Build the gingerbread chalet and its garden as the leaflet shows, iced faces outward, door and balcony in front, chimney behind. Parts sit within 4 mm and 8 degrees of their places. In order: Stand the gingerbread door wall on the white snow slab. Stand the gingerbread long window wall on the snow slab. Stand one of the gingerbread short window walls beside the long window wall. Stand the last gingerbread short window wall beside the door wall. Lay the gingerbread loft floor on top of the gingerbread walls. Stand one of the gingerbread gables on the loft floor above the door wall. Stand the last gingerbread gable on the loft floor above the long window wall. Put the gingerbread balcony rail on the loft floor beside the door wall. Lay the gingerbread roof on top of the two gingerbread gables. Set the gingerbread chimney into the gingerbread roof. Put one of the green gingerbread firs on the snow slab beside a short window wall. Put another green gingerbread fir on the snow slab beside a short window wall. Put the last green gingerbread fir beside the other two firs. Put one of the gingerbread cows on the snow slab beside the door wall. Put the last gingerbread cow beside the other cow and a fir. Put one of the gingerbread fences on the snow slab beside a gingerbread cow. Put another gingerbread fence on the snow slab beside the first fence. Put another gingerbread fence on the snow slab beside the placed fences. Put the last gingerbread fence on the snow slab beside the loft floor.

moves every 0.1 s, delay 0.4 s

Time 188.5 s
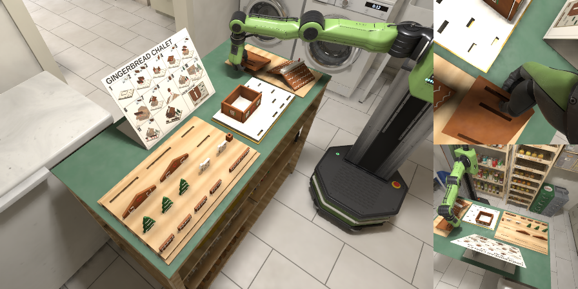C552 R530692528538574555453567443018t515535623i523568625m506568625r490541557e588636504

R500498500i500497500m500495499
R500496501501499500500
R501495502501499499500
R503495502501500499500t500505499
R503495503501500499500i500498499
R503495504501500499500m500495498
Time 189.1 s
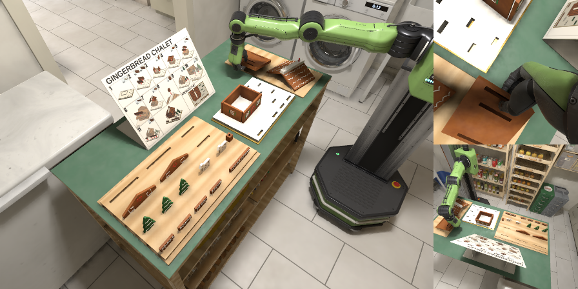C552 R530692528538574555453567443017t515535623i523567625m506567625r490543556e588636504

R503496504501500499500i500498499
R503496503501500499500
R503496503501500499500
R503496503501500499500
